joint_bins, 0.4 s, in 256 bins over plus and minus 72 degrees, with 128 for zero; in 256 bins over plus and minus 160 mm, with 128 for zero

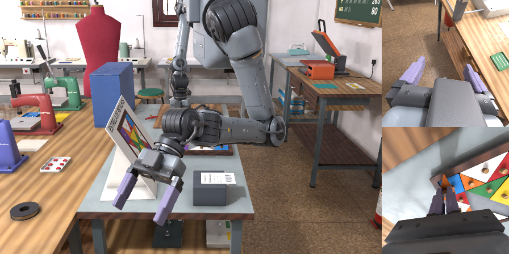R joints 7 98 -84 122 -13 -23 31, 96 -472 913, 0 -1 -100, -91 42 -1, 11. L joints -24 -5 41 134 0 -64 16, 306 563 1095, 49 59 -64, 77 -64 0, 94. Torso joints 598. Base. Camera 293 1172 1489, -14 -93 -34, -99 15 0

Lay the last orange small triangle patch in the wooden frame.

119 120 122 142 144 105 71 0 128 128 128 128 128 128 128 255 128 128 128 128
